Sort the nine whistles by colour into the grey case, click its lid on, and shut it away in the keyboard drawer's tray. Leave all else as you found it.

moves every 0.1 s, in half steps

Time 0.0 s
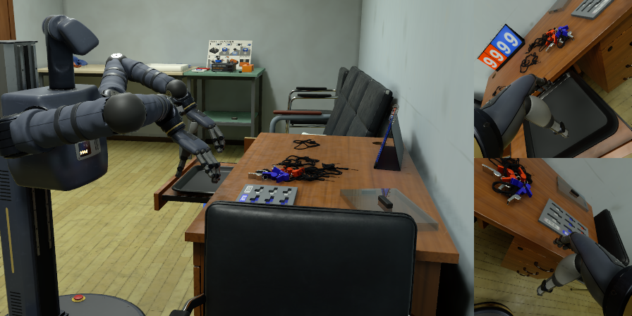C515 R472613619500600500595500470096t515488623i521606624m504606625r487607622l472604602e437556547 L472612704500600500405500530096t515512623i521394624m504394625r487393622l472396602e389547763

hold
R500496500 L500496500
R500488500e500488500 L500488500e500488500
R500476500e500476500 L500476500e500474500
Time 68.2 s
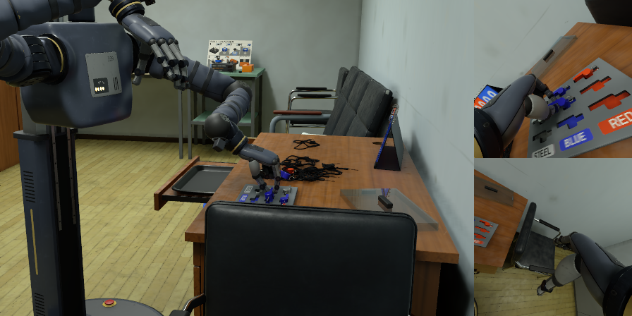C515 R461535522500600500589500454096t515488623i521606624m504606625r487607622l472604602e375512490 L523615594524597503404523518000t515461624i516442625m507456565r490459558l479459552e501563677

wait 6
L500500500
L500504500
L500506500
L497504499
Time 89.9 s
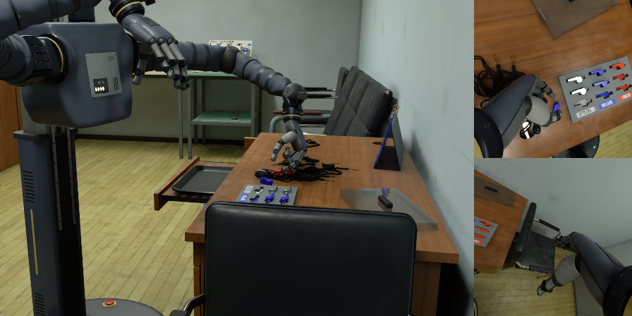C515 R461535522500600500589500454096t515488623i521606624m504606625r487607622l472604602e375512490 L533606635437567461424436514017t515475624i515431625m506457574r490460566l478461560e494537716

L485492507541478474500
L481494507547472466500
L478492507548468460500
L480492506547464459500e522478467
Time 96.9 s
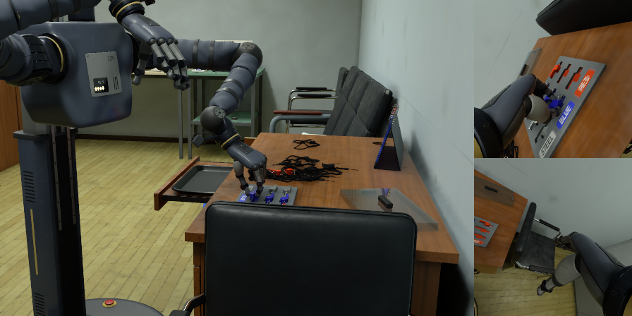C515 R461535522500600500589500454096t515488623i521606624m504606625r487607622l472604602e375511490 L511616592516598509420508559007t515468624i515438625m506455564r490458557l478459552e508532670

L498504501
L498504501
L499504503498500504500
L501502502496498509500
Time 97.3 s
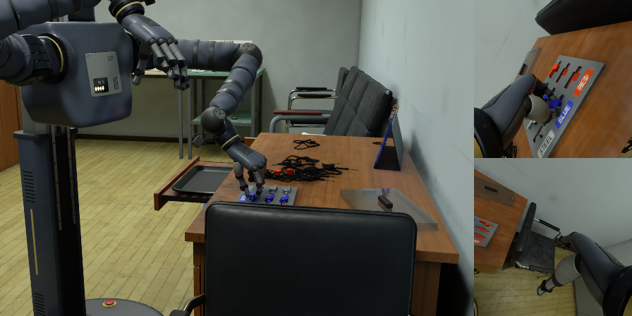C515 R461535522500600500589500454096t515488623i521606624m504606625r487607622l472604602e375511490 L511617592515598509420507559007t515468624i515438625m506455564r490458557l478459552e508533670

L505502504493498516500
L507504503491500520500
L507504503493500519500
L504502502493500516500
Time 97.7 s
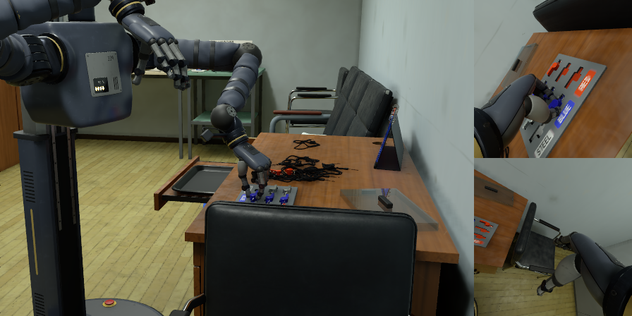C515 R461535522500600500589500454096t515488623i521606624m504606625r487607622l472604602e375511490 L512617593501600504419499559007t515468624i515438625m506455564r490458557l478459552e508533676

hold
hold
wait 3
Lt500497499i500503499
Lt500501500i500501500
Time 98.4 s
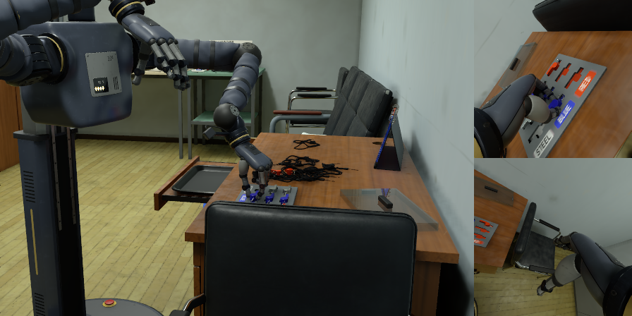C515 R461535522500600500589500454096t515488623i521606624m504606625r487607622l472604602e375511490 L512617593499600502419498559007t515468624i515438625m506455564r490458557l478459552e508533677

Lt500502500i500498500
Lt500502500i500497500
Lt500503500i500495500
Lt500503500
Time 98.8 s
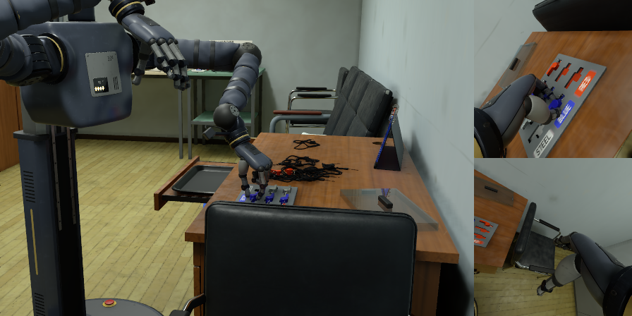C515 R461535522500600500589500454096t515488623i521606624m504606625r487607622l472604602e375511490 L512617593499600502419498559011t515471624i516436625m506455564r490458557l478459552e508533677

Li500496501
Li499496501
L501492502
L501474502e500480504
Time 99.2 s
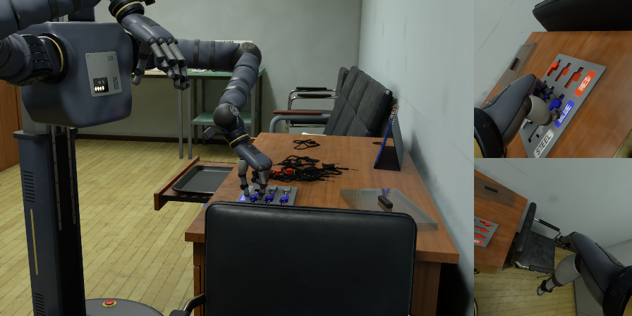C515 R461535522500600500589500454096t515488623i521606624m504606625r487607622l472604602e375511490 L512617593499600502419498559015t515473624i515432625m506455564r490458557l478459552e508533678

L503456505500498500500t500502500i500500499m500500502r500500502l500500502e502468511
L506444513500494500500i500501500m500502504l501502503e497464518
L512450530500488500500m500501503r500501506l501502505e495472534
L520468551500480500500m500502505l500500503e492484548
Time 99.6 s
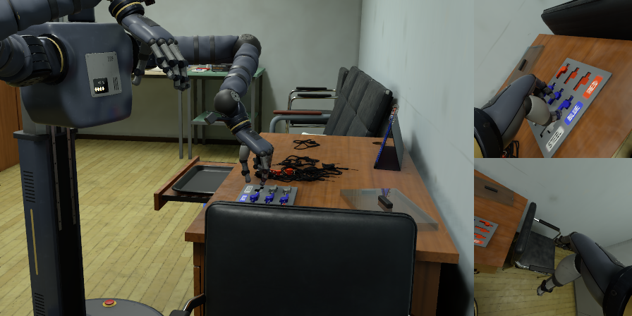C515 R461536522500600500589500454096t515488623i521606624m504606625r487607622l472604602e375512490 L513607596499600502416498555016t515475624i515431626m506457567r490459560l479461555e508526682

L527486573499470498500r500499503l500500503e489494561
L531496594499464498500m500501504r500500502e483500574
L535498605500460500500l500500502e477502580
L538500609500458500500m500499502e473500581
